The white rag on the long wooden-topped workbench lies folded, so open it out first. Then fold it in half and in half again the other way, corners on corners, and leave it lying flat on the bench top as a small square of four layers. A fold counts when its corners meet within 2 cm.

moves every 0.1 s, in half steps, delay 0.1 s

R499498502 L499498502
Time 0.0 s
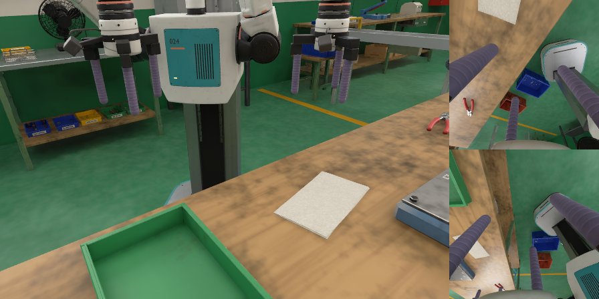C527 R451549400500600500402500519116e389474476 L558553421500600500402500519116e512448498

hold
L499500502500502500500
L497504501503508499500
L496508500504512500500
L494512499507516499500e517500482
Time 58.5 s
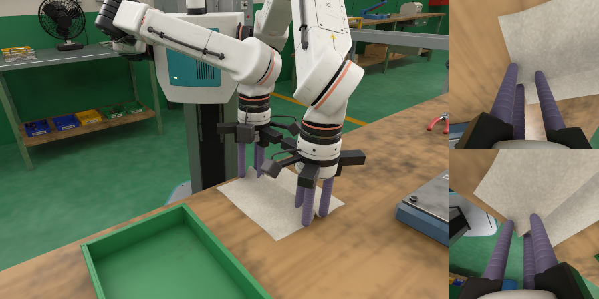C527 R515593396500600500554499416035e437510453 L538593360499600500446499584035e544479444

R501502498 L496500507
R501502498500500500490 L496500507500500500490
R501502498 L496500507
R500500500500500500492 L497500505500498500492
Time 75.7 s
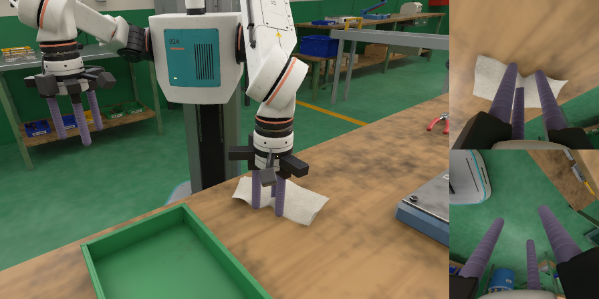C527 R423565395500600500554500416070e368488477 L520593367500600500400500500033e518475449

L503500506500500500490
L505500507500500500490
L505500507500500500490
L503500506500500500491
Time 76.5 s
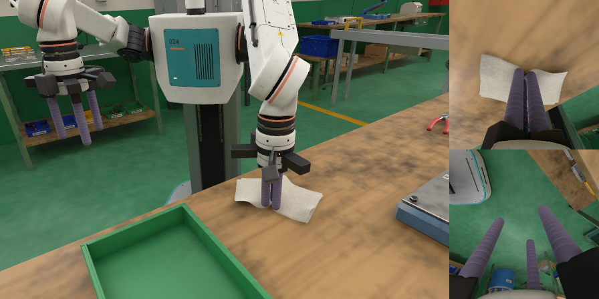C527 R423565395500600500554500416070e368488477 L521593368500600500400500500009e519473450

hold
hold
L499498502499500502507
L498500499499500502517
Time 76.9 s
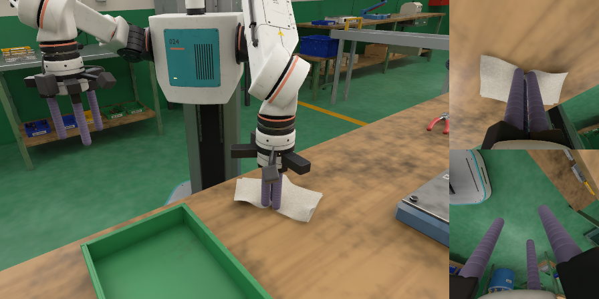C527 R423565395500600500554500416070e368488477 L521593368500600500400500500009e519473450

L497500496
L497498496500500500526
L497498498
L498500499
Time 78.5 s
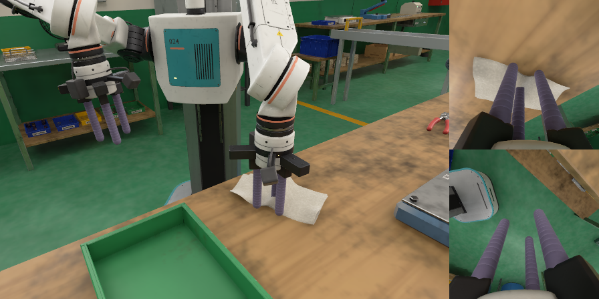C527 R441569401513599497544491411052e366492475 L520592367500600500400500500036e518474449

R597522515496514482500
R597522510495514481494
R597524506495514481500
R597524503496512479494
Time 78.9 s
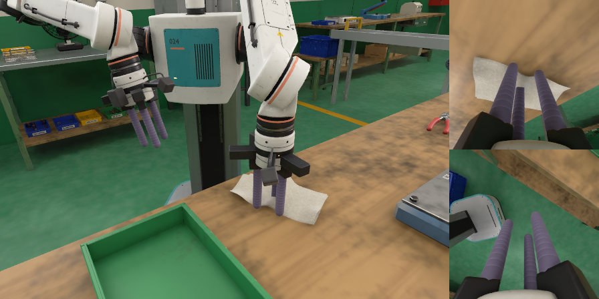C527 R462575403525596492532483407039e369496470 L520592367500600500400500500036e518474449

R598526500496512479500
R598526497495514481494
R596528492495514481500
R594526488495514481494
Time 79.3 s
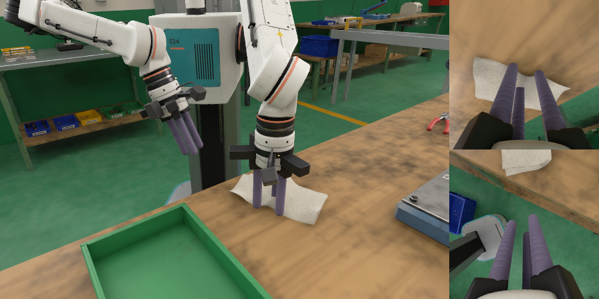C527 R484581403537592486520477405027e376502463 L520592367500600500400500500036e518474449

R591526480495514481500
R587524471495514481494
R565518470495514481500
R540510477495512481500
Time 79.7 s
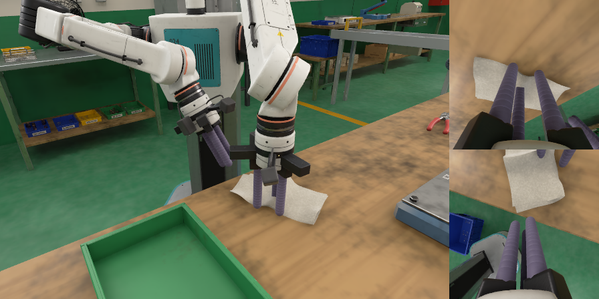C527 R503587398547586479507473404015e387510456 L521593367500600500400500500036e518474449

R516502488
R502500497497502496500
R498498499498502499500
R499498502
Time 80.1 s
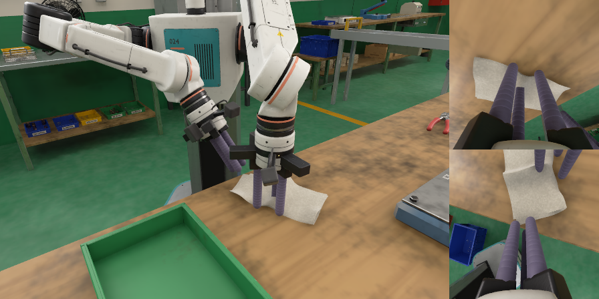C527 R507588396552582476501471404015e388513454 L521592367500600500400500500036e518474449

hold
R500500500
R507508495
R515516490
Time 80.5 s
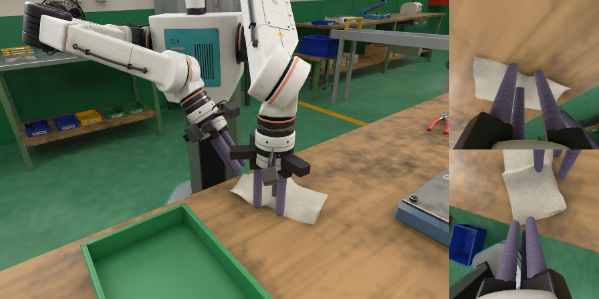C527 R507588395552582475500471404015e388513454 L521592367500600500400500500036e518474449

R512516491
R506510497
R500504500
R499502502
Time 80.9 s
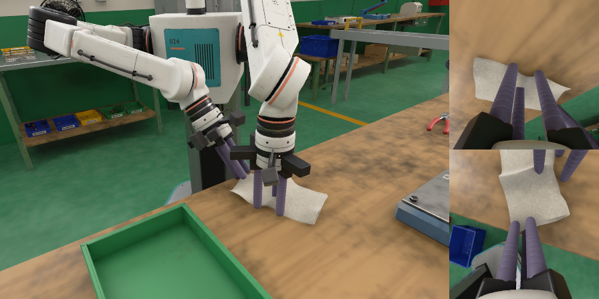C527 R510592393552582476500471404015e392516453 L521593367500600500400500500036e518474449

R499502502
hold
R503502502
R506502501
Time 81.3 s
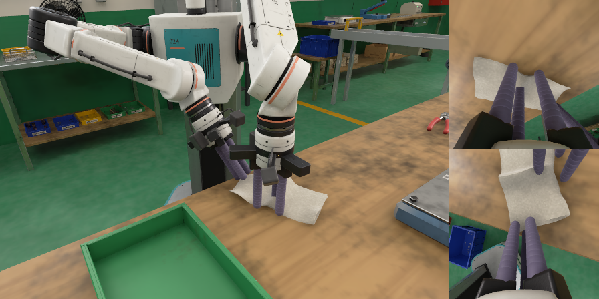C527 R510592393552582475500471404014e392516453 L521592367500600500400500500036e518474449

R510502503
R510502503
R510502503
R510502503
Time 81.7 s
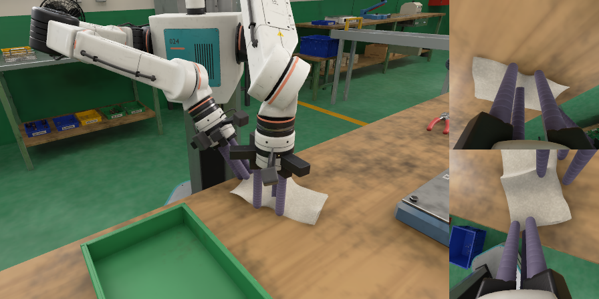C527 R512592393552582475500471404014e393516452 L521593367500600500400500500036e518474449

hold
hold
hold
R498492503
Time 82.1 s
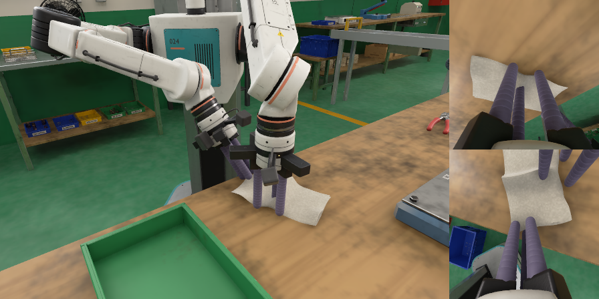C527 R513592393552582475500471404014e394516452 L521593367500600500400500500036e518474449

R492482507e495488504 L499496502498500499504
R473466515 L499492502491504504500
R452454524500500500505 L498486503483510511508
R437450522 L497480505478512515500
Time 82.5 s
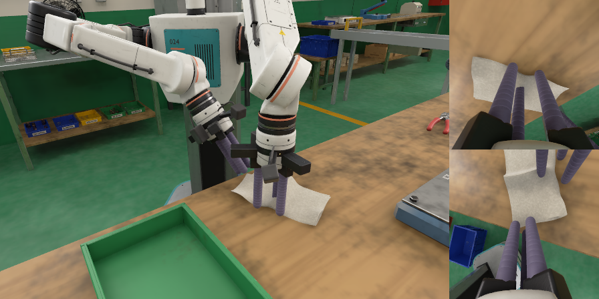C527 R509587395552582475500471404015e392513453 L521592366497600496400497502044e518473451

R428456515500500500510 L500480504474514518503
R417460509 L500486504471514518500
R413464509502498501505 L502490505472514521504
R409466507 L502492508474514522500
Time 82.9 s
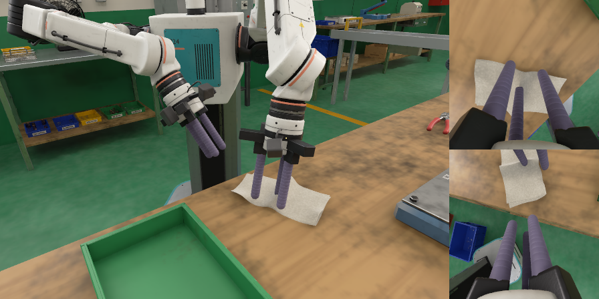C527 R492578398552582475500471404029e377508460 L521589367483596477402486514051e532465457

R410468505500500500505 L504494509474514522504e613502515
R411470503 L503496511476514523500e611514514
R412472502502500501505 L503496511477514521500e612524512
R411474499 L503496506485510515500e577522506
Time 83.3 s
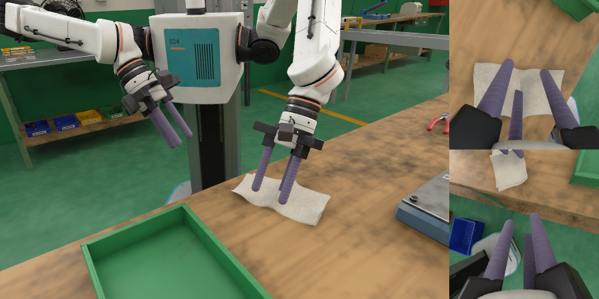C527 R473571398552582475500471404039e362508470 L521588369464586463408474528055e556464462

R408474497500500500505 L503496504494504506500
R403478494
R403480494502500501505 L496498503
R419484494
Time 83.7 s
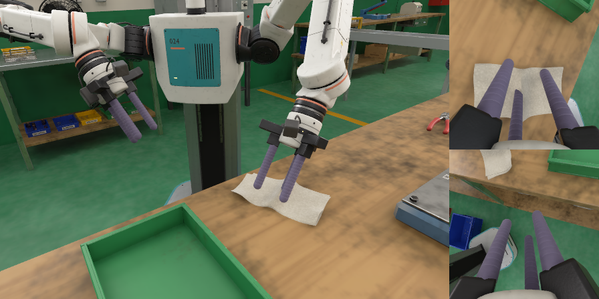C527 R452566397552582475500471404049e350509481 L522588369459582460410471533055e567467464

R437488495
R463492498
hold
hold
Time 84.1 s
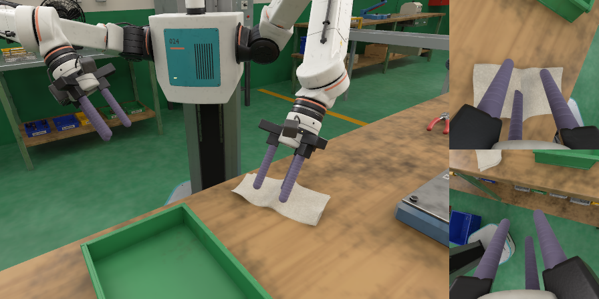C527 R441564396552582476500471404050e344511487 L522588369459582460410471533055e566467464

hold
L499502502500502500500
L498506503
L498510503500502500500
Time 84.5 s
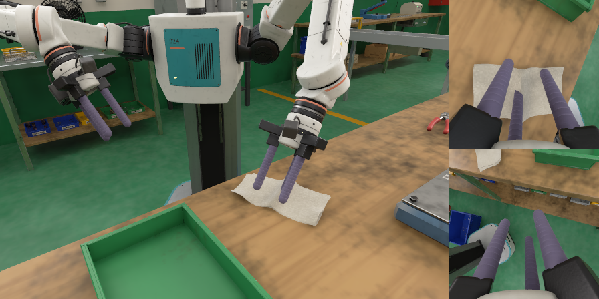C527 R441564395552582476500472404050e344510487 L522588369459582460410471533055e567467463

L498510503
hold
L501502503
hold
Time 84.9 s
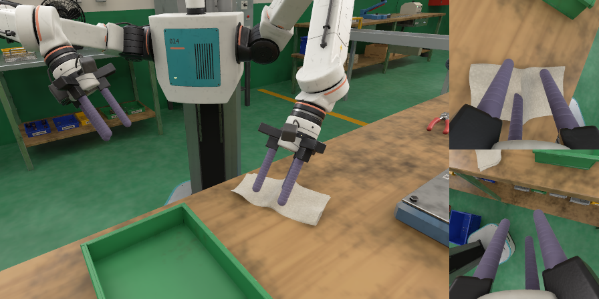C527 R441564395552582476500471404050e345510487 L521590369459582460410471534055e567468462

hold
L501502503500502500494
L503504504500504500490
L502504505500506500490
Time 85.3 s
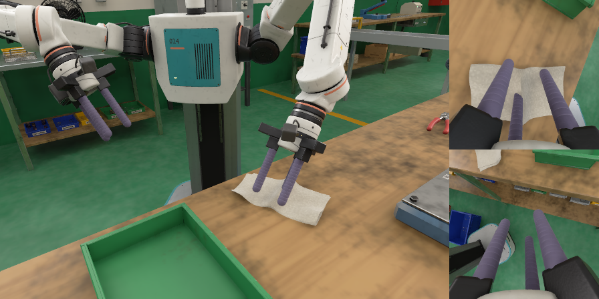C527 R441564395552582476500471404050e345510487 L521590370458582461411471535048e568468462

L502502505500508500490
L502504505500510500500
L502502505500510500493
L503504506500512500500
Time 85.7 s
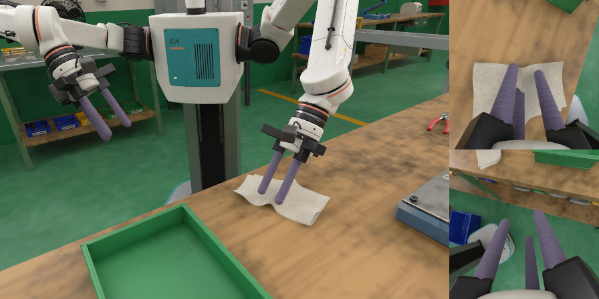C527 R441564395552582476500472404050e345510487 L522591370456582463413471540030e570470462

L502502505500514500494
L502504505500516500500
L503502504500514500500
L503502504500510500500
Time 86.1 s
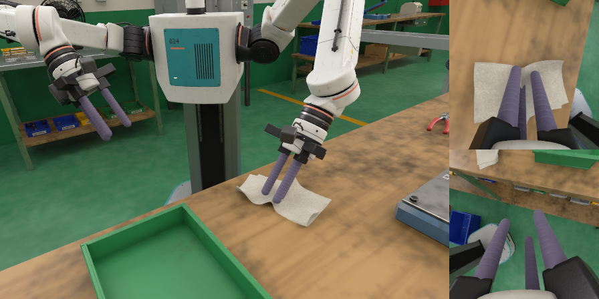C527 R441564395552582476500471404050e345510487 L522591371452582468418471549022e572472461

hold
hold
L502504505500510500494
L502504505500518500490
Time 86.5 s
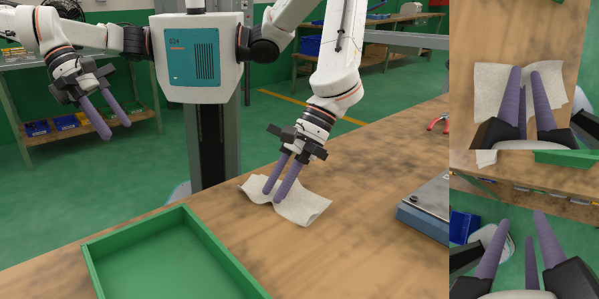C527 R441564395552582476500471404050e345510487 L522591371451582470420471553022e573473461

L502504505501522498490
L502502505501524498494
L501500503500516500500
L501500503500508500500
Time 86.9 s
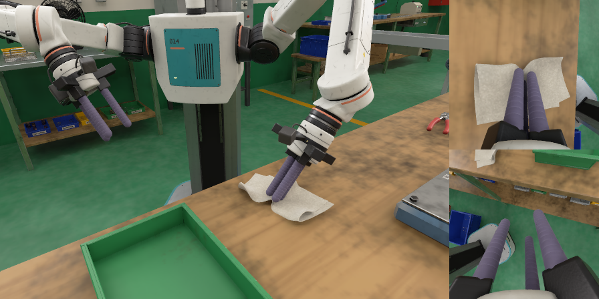C527 R441564395552582476500472404050e345510487 L522591372447582478429471565009e575475459

L501498503
hold
hold
hold
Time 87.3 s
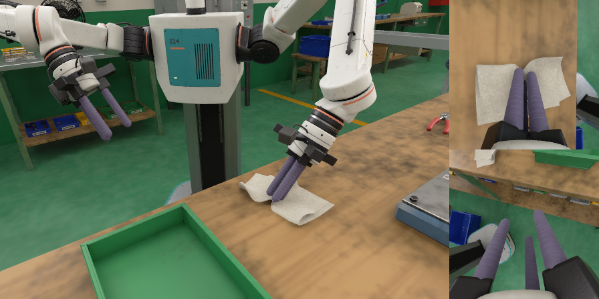C527 R441564395552582476500472404050e345510487 L523591372447582479431471566009e576476459

L499498502500500500505
L498500503500498500511
L499500502500488500500
L497498501500480500515
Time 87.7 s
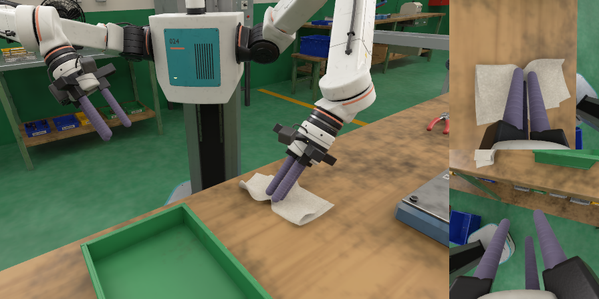C527 R441564395552582476500472404050e345510487 L522591372447582478430471565018e576476459

L497500501500476500500
L498500499500476500506
L497500501501480498500
L497500501501482498506
